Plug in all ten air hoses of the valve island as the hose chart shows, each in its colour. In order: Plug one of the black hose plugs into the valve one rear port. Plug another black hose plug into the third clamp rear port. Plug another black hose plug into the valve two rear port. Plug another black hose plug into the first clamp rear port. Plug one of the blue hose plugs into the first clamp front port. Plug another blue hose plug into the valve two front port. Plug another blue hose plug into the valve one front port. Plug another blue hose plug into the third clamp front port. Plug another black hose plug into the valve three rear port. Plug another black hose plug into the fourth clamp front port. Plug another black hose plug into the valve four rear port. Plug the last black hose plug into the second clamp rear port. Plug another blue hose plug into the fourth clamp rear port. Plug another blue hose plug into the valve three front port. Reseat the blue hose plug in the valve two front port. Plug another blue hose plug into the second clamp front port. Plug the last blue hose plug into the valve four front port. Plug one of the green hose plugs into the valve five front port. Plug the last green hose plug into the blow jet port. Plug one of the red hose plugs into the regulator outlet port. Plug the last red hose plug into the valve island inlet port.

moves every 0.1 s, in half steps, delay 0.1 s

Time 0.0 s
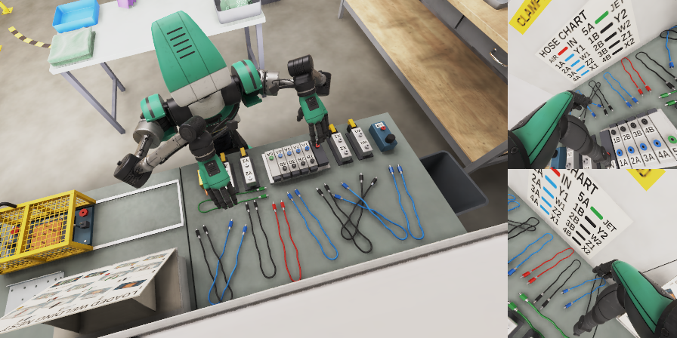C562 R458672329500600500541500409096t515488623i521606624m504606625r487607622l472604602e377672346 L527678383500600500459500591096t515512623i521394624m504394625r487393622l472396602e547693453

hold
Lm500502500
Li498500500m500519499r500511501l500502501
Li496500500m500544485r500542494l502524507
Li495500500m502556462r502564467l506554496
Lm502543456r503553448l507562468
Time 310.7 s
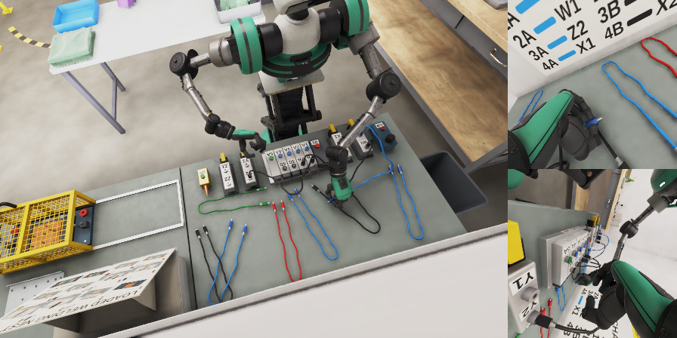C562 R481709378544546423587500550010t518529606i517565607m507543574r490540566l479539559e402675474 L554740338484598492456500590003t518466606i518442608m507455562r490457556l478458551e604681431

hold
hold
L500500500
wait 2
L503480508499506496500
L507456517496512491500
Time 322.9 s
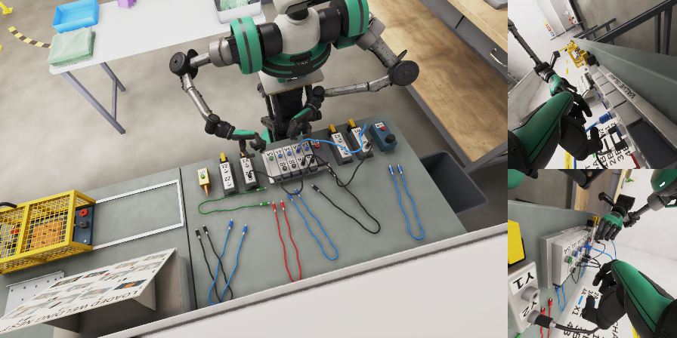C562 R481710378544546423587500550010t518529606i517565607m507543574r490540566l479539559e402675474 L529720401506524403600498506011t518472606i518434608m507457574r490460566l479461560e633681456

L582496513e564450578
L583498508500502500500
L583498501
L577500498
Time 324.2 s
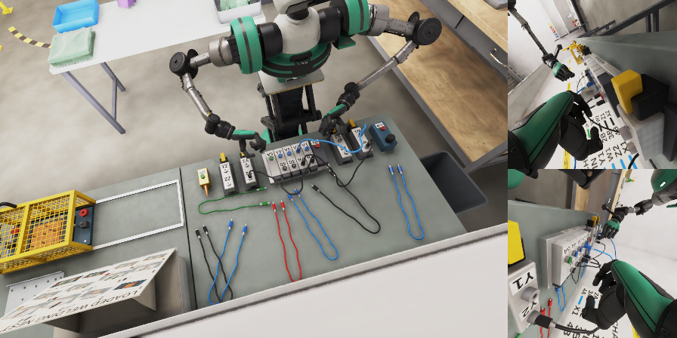C562 R481709378544546423587500550010t518529606i517565607m507543574r490540566l479539559e402675474 L560719403504524403600500504011t518472606i518434608m507457574r490460566l479461560e648665485

R502500503 B501499500
R506500508 B503497500
R510500515 B506494499
R511500516 B508492499
R512500521 B510491498
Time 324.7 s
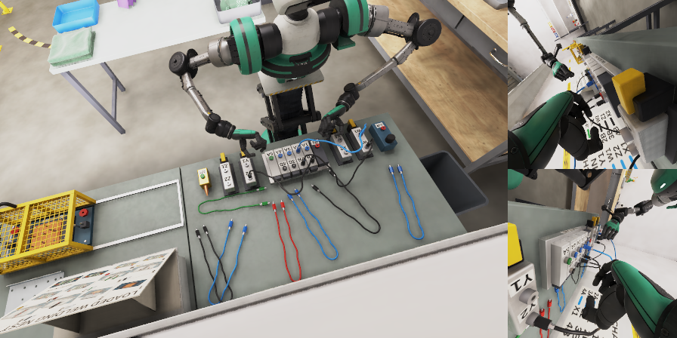C562 R481709378544546423587500550010t518529606i517565607m507543574r490540566l479539559e401675474 L558719400504524403600500504011t518472606i518434608m507457574r490460566l479461560e646665482

R514500524 B511490498
R517500525500498500500 B511490498
R516500523 B510490499
R512500521 B509491499
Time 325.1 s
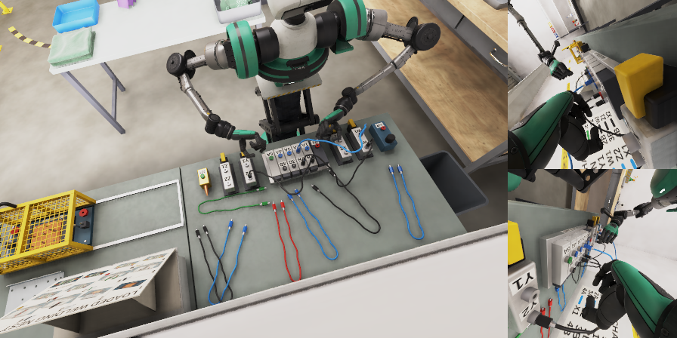C562 R481710378544546423587500550010t518529606i517565607m507543574r490540566l479539559e399674473 L555719395504524403600500504011t518472606i518434608m507457574r490460566l479461560e644665476

R510498518 B507493499
R508498511 B505496499
hold
hold
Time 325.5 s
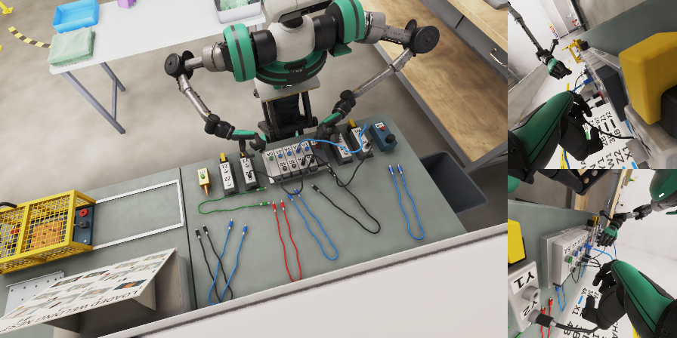C562 R481709378544546423587500550010t518529606i517565607m507543574r490540566l479539559e398674472 L554719392504524403600499504011t518472606i518434608m507457574r490460566l479461560e642665473

hold
hold
hold
hold
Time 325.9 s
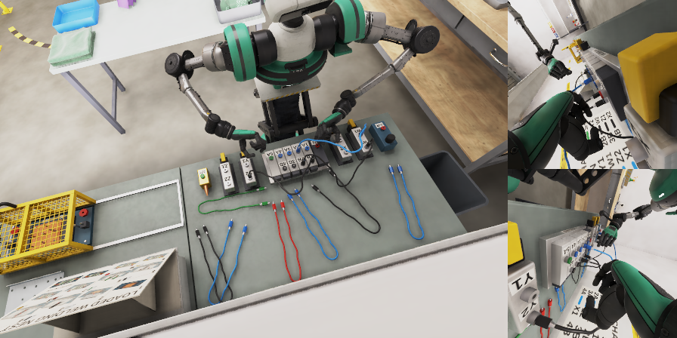C562 R481709378544546423587500550010t518529606i517565607m507543574r490540566l479539559e398674472 L554719392504524403600500503011t518472606i518434608m507457574r490460566l479461560e642665473

hold
hold
L506500491503494501500
L512498479508484502500
L519498465512476504500
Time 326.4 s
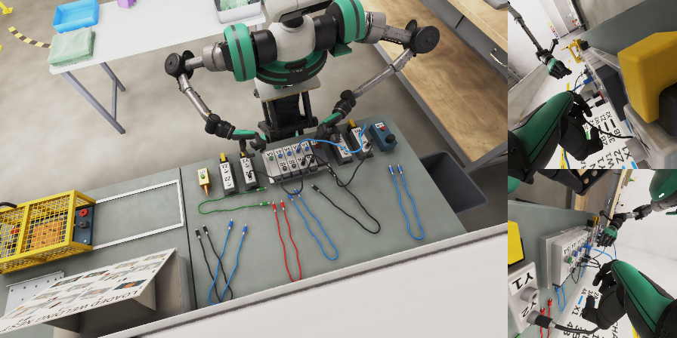C562 R481709378544546423587500550010t518529606i517565607m507543574r490540566l479539559e398674472 L555719391506525403600500506011t518472606i518434608m507457574r490460566l479461560e642665472

L522500455515470504500
L523502450518468505500
L521502449518466505500
L520502447521468505500
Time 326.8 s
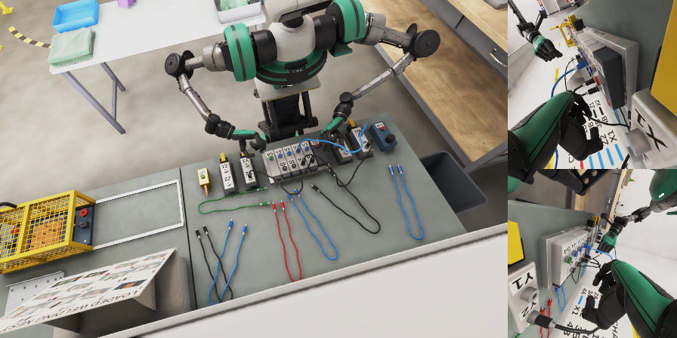C562 R481709378544546423587500550010t518529606i517565607m507543574r490540566l479539559e398674472 L560720382524536410596501526011t518472606i518434608m507457574r490460566l479461560e640666464

L518502446522470507500e484492443
L518504439523472508500
L516506433524474510500
L513508430527474511500
